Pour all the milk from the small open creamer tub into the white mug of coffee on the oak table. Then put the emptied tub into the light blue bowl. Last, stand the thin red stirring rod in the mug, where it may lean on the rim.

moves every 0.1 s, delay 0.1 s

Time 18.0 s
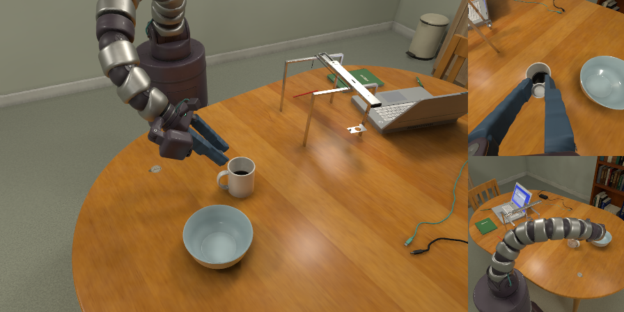C543 R495667421572569492491497400031e426578473

hold
hold
hold
R504499501499499502500
R508500500498499504500
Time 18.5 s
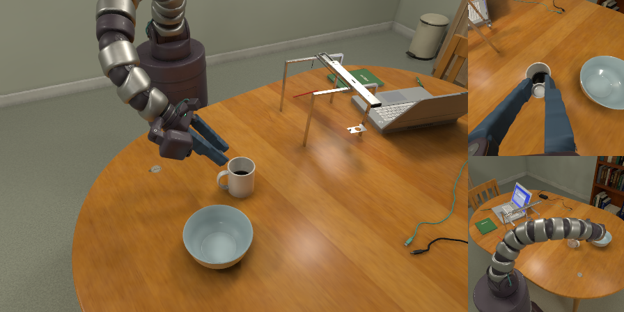C543 R495667421571570492491497400031e426578473

R515502500496498508500
R520503499495497512500
R523503499494497515500
R522503499492497516500
R517502501492496517500
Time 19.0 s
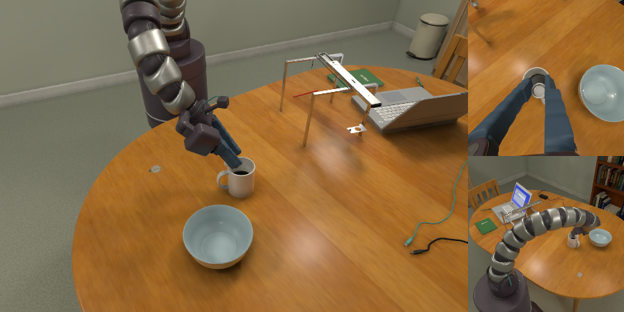C543 R505669419556582488498487401031e441572473

R511502500492496517500
R506501501492496517500
R503500501491497517500
R501500500491497516500
R501500501491496516500
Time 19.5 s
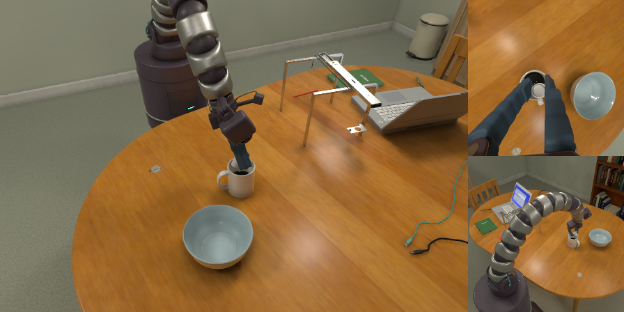C543 R509671419528593478512473404031e466563479

R501500501491496517500
R500499501491497516500
R500499501490496516500
R500498501490496516500
R501497501490496516500
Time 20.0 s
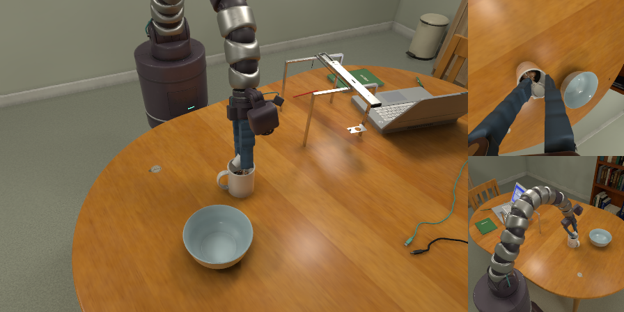C543 R510672419501592462529463412031e489563491

R501496501490496516500
R501495501489496516500
R501494501489496515500
R501494502489496515500
R499495502489497515500
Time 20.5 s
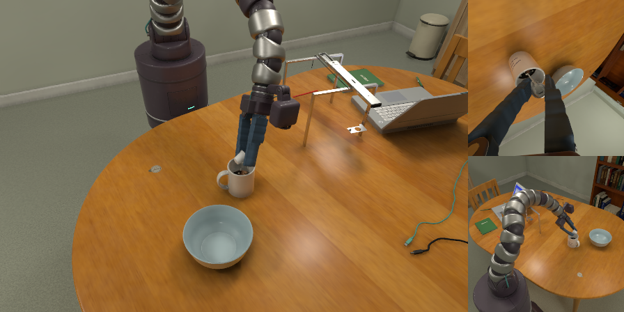C543 R511670419479580444547458422031e507573507

R500496502488497515500e518528523
R501496501488496515500e517526519
R501495501488496515500e515527516
R501494501487496514500e514528516
R501495501487496514500e513528513
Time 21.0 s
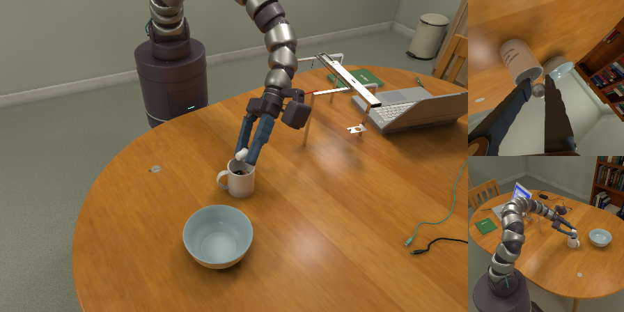C543 R511668420463557427564458436031e516587518

R500496502488496514500e512529509
R502497502488497513500e510529507
R500496501488497513500
R501497501490497510500
R500496501492498507500e508517500
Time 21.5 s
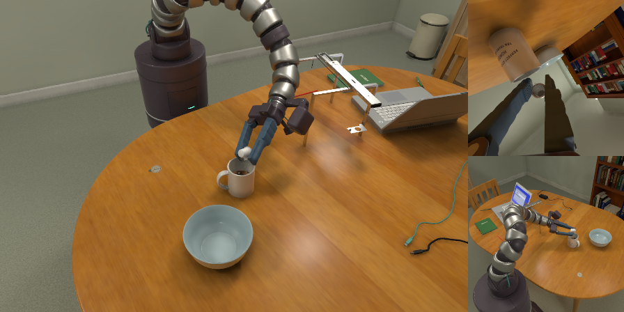C543 R512667420458529414578463450031e522602524

R500499502496499504500e508509498
R499499502498500503500
hold
hold
R498498500
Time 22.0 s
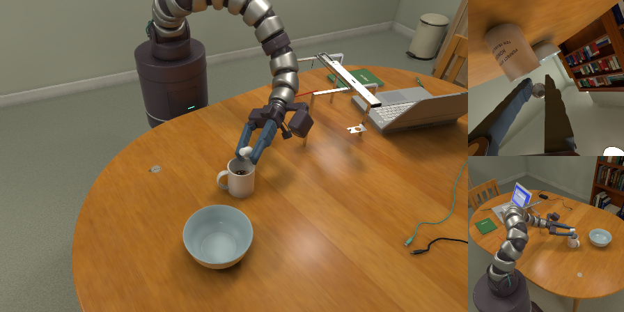C543 R512667421458521412581465453031e525608525

hold
hold
hold
hold
R497498500
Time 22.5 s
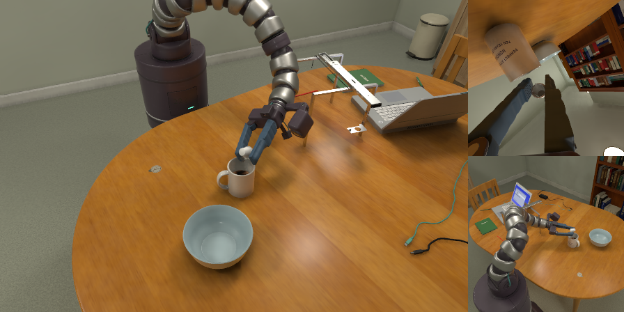C543 R512667421458521412581465453031e525607525

hold
hold
hold
hold
hold
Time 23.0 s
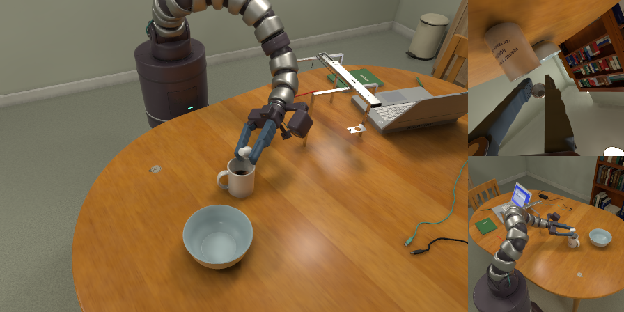C543 R512667421458521412581465453031e525607525

R499498501500501498500e504495499
R499497501501501495500e506490499
R499495501503502493500
R499494501504503489500
R499495501505504486500
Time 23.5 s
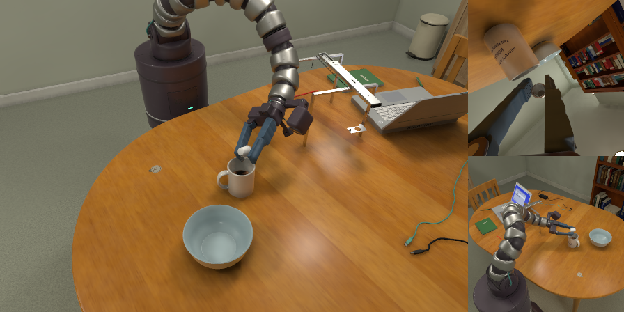C543 R512665421458529414575458449031e526601525

R499494500505504484500
R499494498505504483500
R496495495506505483500
R495499490506504483500
R493499486506504483500
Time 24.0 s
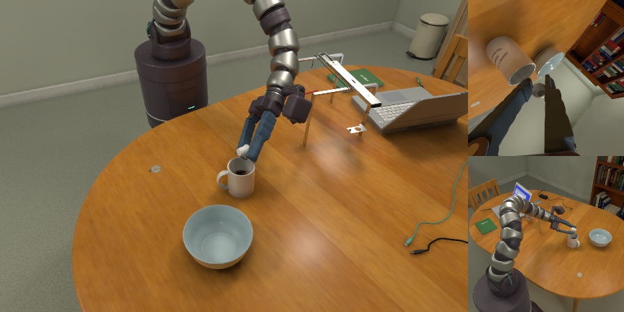C543 R511664419463547420557444440031e523588522

R492500482506504482500
R492502481505504483500
R493503481505504483500
R492502481506504483500
R492502481505503483500
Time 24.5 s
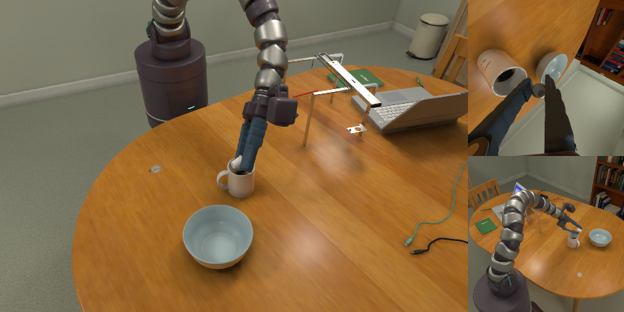C543 R507665409474565429531436430031e512577507

R492502482505503482500
R492502481505503482500
R492502481505504483500
R494502481505503483500
R494502481505503482500
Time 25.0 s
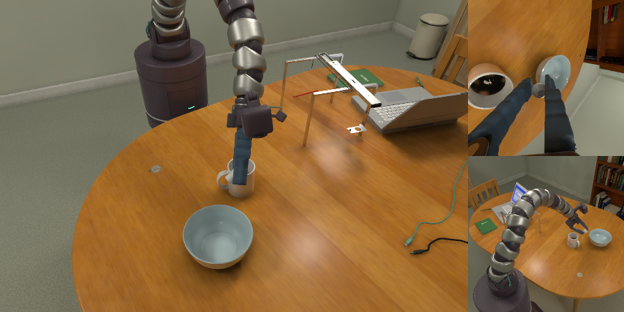C543 R504667398492578438504438422031e495569491

R492502482505504482500
R492503482505504483500
R492502481505504484500
R492501481505504483500
R493500482504504483500e470515482
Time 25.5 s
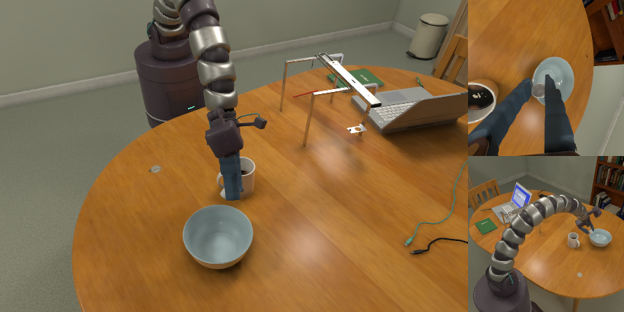C543 R500669387514583447479450416031e472570475

R494500480503505483500
R494501480504504484500
R493502482504504484500
R493501481503505484500
R494502481504505483500
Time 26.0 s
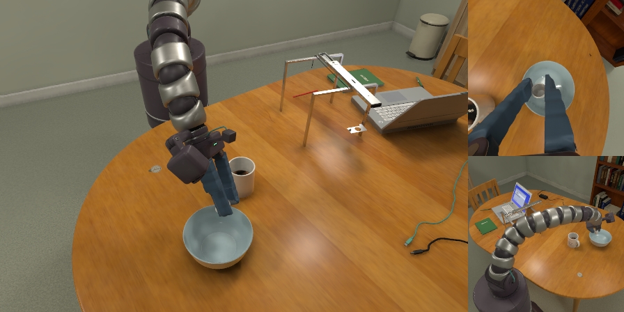C543 R496670376537580453458469415031e459582467

R496501482504505483500
R496502484504505484500
R498508487503504484500
R499515492503504485500
R499517497502503488500
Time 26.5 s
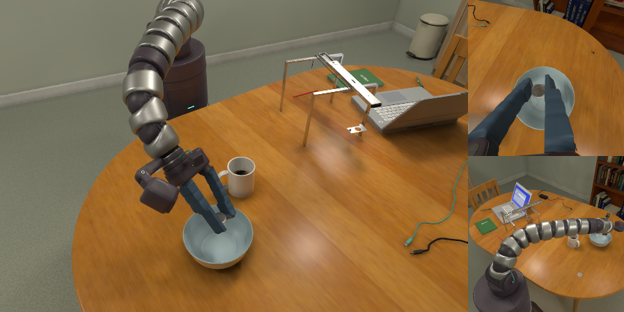C543 R493673366556570456445492417031e452601458

R500520501502502491500
R501517501501501494500
R501513502
R501507502
hold
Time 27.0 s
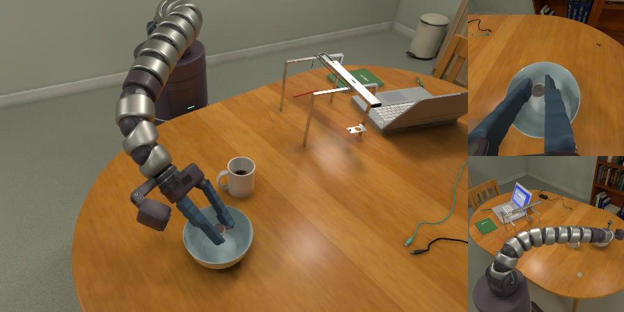C543 R493682366563564456443500418031e447612456

hold
hold
hold
hold
R502498502
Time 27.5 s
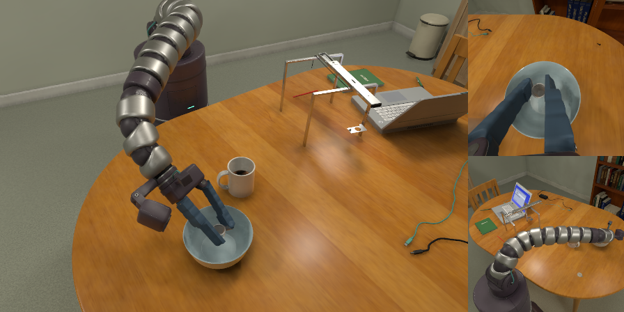C543 R493683366563564456443500418031e447613456

R503498502
hold
hold
hold
R500502501500501500500
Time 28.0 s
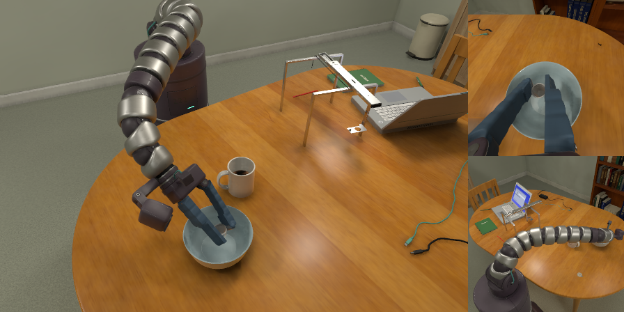C543 R494683366563564456443500418031e448612456

R500508500
R501515499
R500520498
R501518499
R500514501
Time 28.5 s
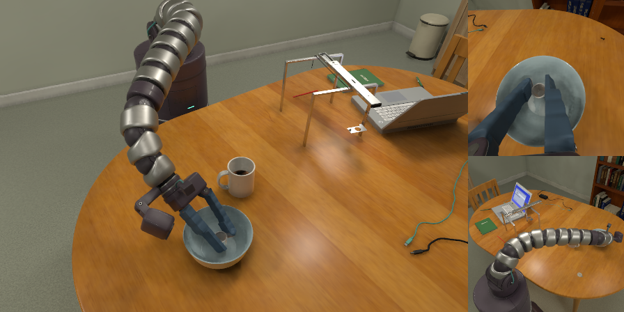C543 R494690365563564456442500418031e448618455

R500508501
R500503501
hold
R500500501
hold
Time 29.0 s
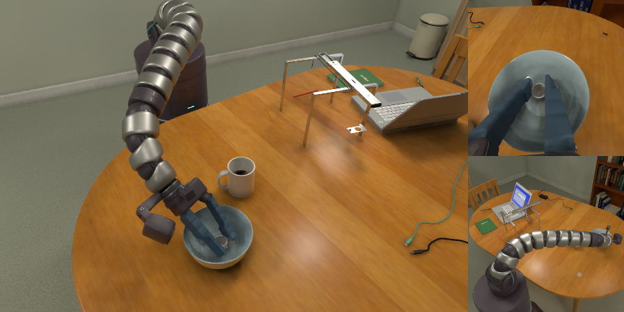C543 R494694365563564456442500419031e448622454

hold
hold
hold
hold
hold
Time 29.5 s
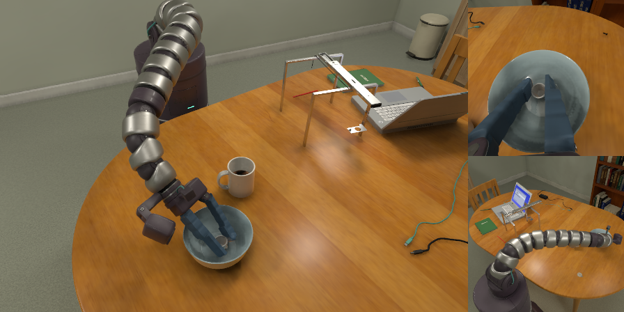C543 R494694365563564456442500419031e448622454

hold
hold
hold
hold
hold
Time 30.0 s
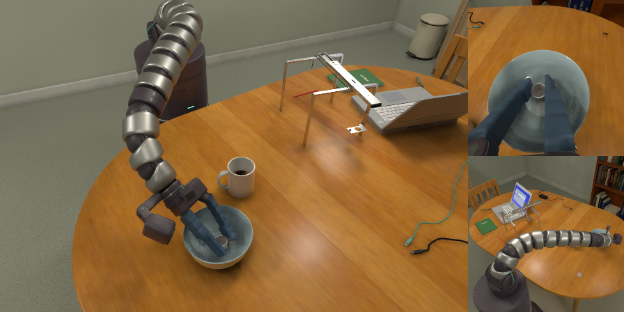C543 R494694365563564456442500419031e448622454

hold
hold
R500498501
hold
hold
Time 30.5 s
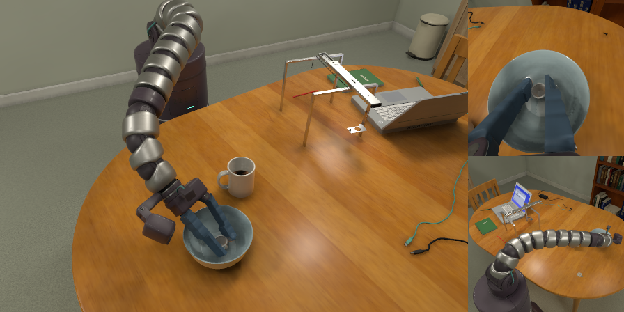C543 R494694365563564456442500419031e448622454

hold
R500498501500500500510
hold
hold
hold
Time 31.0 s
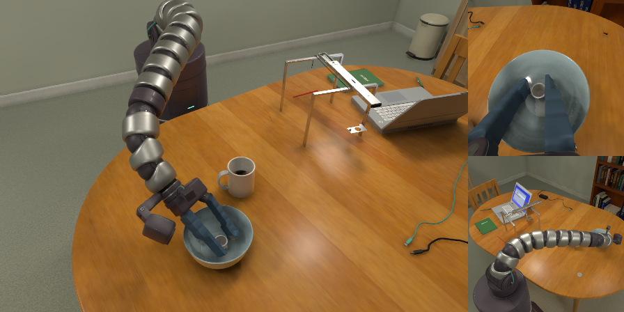C543 R494694365563564456442501419041e448622454

hold
hold
R498496501
R495489502
R492479505499500501500
